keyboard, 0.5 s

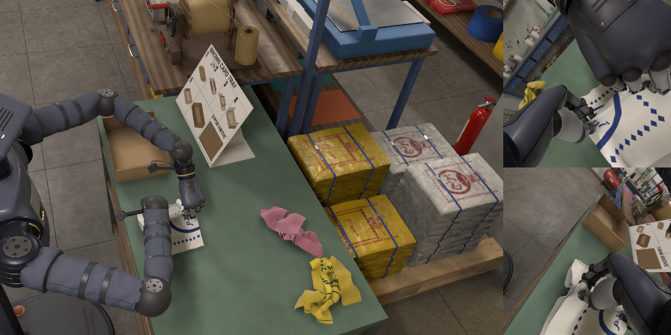R -184 1369 1047, 5 100 2, -32 0 95, 1, tips 15 36 125, 23 54 125, 7 51 127, -10 41 58, -21 40 52. L -61 1369 1088, 8 100 2, -32 0 95, 0, tips 14 -35 125, 24 -50 125, 6 -50 126, -10 -41 58, -21 -41 52. Base. Camera 2270, 8 72 69, 99 -11 0

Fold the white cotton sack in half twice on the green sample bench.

R> a2 r5 q1 x1 ring -1 1 -1 little 0 1 -1 L> a3 r6 w3 q1 x1 ring -1 -1 -1 little 0 -1 -1
